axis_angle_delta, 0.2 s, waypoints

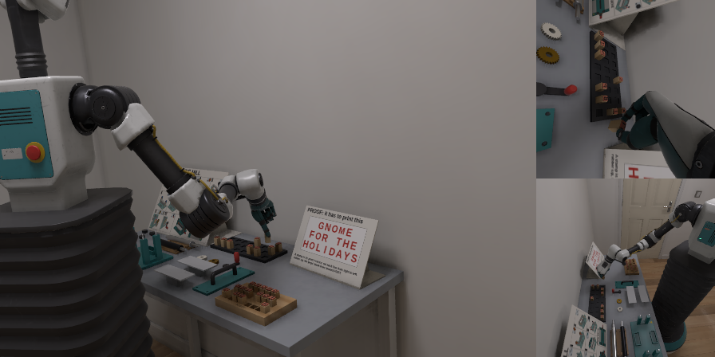R 440 -445 109, 2 -31 -95, 96 26 -6, 5, tips 15 33 124, 17 60 126, 6 45 63, -10 42 56, -22 41 51. Base. Camera -1044 -725 595, 97 17 -20, 16 -98 -8

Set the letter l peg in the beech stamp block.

position: -5.1 -0.6 0.5; rotation: 0.04 0.08 -1.00 19.9; gripper: 0.0; thumb: 0.2 1.7 -0.6; index: 0.2 -1.7 -0.6; middle: 0.0 0.0 0.0; ring: -0.1 0.1 0.0; little: 0.0 0.0 0.0
base: 0.0 0.0 0.0
